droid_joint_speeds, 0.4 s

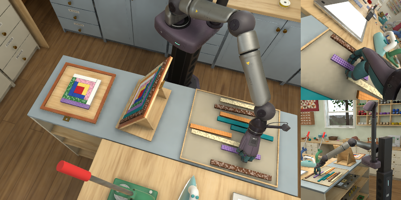R joints -82 71 -23 51 -11 36 59, 343 672 906, 0 0 -100, 88 47 0, 28, tips 15 25 124, 24 68 125, 6 68 125, -10 40 66, -21 39 59. Torso joints 745. Base. Camera 819 525 1894, -33 -31 -89, -70 72 1

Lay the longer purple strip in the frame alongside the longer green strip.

[0.00, 0.00, 0.00, 0.00, 0.00, 0.00, 0.00, 0.96, 0.000, 0.022, 0.000, 0.000, -0.023, 0.000, 0.000, -0.021, 0.000, 0.000, 0.000, 0.000, 0.000, 0.000, 0.000, 0.000, 0.000, 0.000, 0.000]
